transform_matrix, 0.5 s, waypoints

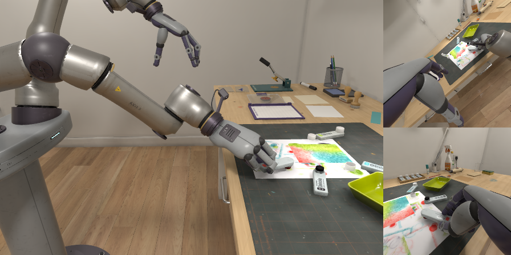R 817 -47 795, 54 29 -79, 64 -76 15, 19, tips 17 33 137, 24 65 137, 6 71 138, -11 28 73. L 544 189 1002, 0 0 -100, -100 0 0, 106, tips 17 12 136, 28 -115 137, 6 -116 138, -18 -116 134. Camera 752 -622 1130, -18 90 -39, 98 18 -3
right matrix: 0.557 0.635 0.536 0.817 0.583 -0.758 0.293 -0.047 0.592 0.149 -0.792 0.795; gripper: 0.019; thumb: 0.017 0.033 0.137; index: 0.024 0.065 0.137; middle: 0.006 0.071 0.138; ring: -0.011 0.028 0.073
left matrix: -0.001 -1.000 -0.001 0.544 -1.000 0.001 -0.001 0.189 0.001 0.001 -1.000 1.002; gripper: 0.106; thumb: 0.017 0.012 0.136; index: 0.028 -0.115 0.137; middle: 0.006 -0.116 0.138; ring: -0.018 -0.116 0.134

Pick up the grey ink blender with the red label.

right matrix: 0.564 0.635 0.528 0.806 0.588 -0.758 0.284 -0.049 0.580 0.150 -0.801 0.784; gripper: 0.004; thumb: 0.017 0.040 0.134; index: 0.024 0.063 0.136; middle: 0.005 0.064 0.135; ring: -0.011 0.028 0.071
left matrix: 0.000 -1.000 0.000 0.544 -1.000 0.000 -0.001 0.189 0.001 0.000 -1.000 1.002
